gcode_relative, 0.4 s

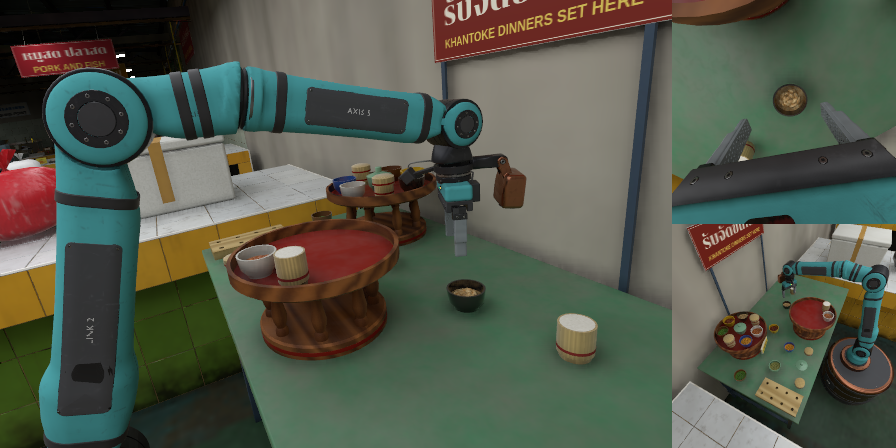R 763 -114 158, -1 0 -100, 57 82 -1, 98. Base. Camera 233 -664 465, 42 85 -31, 87 -48 -13

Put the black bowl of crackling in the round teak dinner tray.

G91 G1 X8.9 Y-1.8 Z-61.2
